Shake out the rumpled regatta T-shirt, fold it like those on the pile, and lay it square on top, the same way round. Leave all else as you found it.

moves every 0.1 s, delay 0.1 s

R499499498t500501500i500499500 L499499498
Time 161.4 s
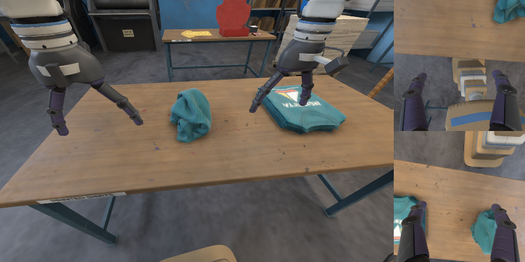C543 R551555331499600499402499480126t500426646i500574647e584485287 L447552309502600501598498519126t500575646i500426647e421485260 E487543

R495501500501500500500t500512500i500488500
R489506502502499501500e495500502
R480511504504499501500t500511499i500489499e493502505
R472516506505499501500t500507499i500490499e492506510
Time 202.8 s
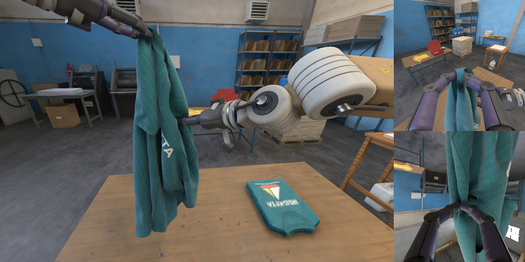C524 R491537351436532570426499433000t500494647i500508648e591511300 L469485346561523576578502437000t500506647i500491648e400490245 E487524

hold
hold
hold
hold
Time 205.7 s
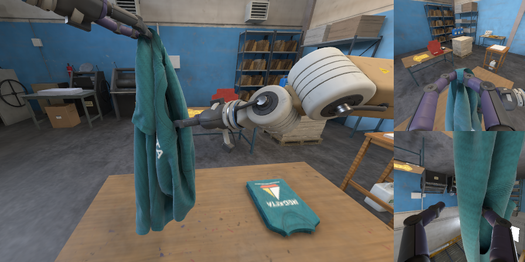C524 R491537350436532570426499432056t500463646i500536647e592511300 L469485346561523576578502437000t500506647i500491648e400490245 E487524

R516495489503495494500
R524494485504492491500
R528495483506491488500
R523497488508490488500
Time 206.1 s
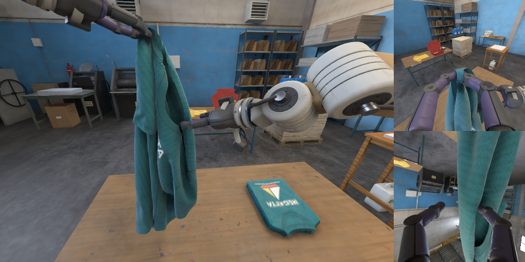C524 R498536346433535566433509427056t500463646i500536647e602512295 L469485346561523576578502437000t500506647i500491648e400490245 E487524

R516499494510490489500
R511500498511490490500
R509499499512491490500e514508494
R508498499513491491500
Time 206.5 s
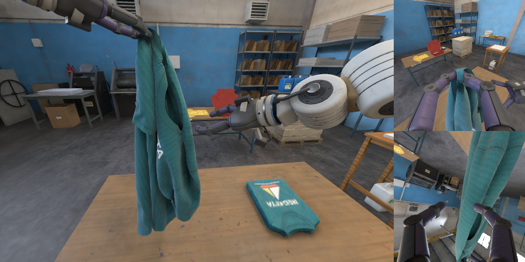C524 R505536344430536561447530421056t500463646i500536647e609516291 L469485347561523576578502437000t500506647i500491648e400490245 E487524

R508499499513491491500
R508500499513491491500
R507500499513491492500
R506501500513491492500
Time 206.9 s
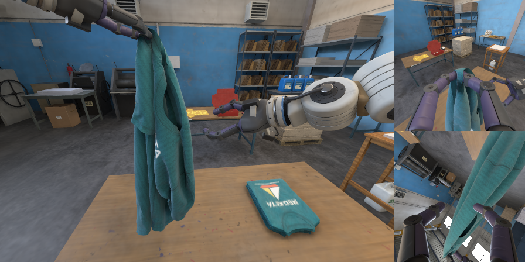C524 R508537344427534559462551423056t500463646i500536647e614521289 L469485347561523576578502437000t500506647i500491648e400490245 E487524

R506501499513491491500
R506501499513491491500
R505501499513491492500
R504500499513491492500
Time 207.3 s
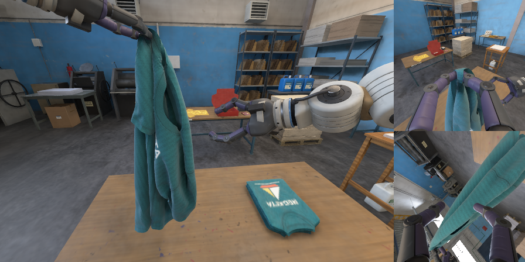C524 R511538345423533555479569430056t500463646i500536647e617525288 L469485347561523576578502437000t500506647i500491648e400490245 E487524

R504500499513491491500
R504501499513491491500
R504502499513491491500
R503502499513491492500
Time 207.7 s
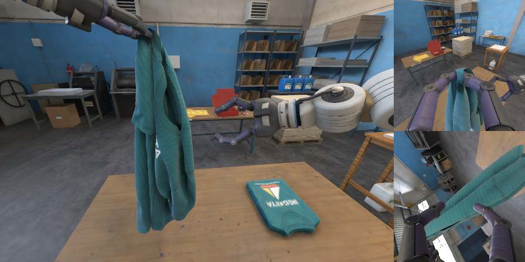C524 R513539345421533551497582443056t500463646i500536647e620528286 L469485347561523576578502437000t500506647i500491648e400490245 E487524

R502502499513491492500
R502502499513491491500 L499499498
R502501498513491491500
R502501498513491492500
